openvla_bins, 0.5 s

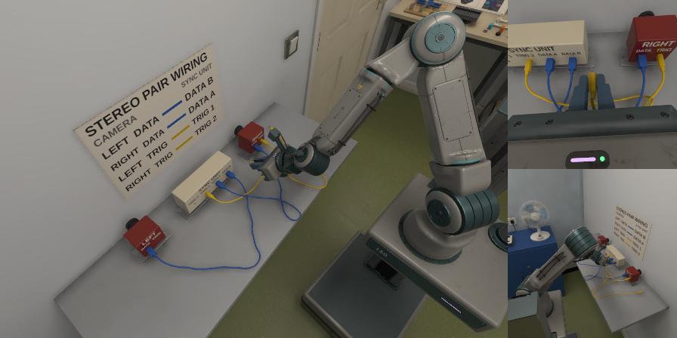R 7 -16 897, -61 3 79, 58 -66 48, 12. Base. Camera 821, -4 -61 -80

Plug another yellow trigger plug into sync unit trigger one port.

63 191 104 128 131 131 0 128 128 128
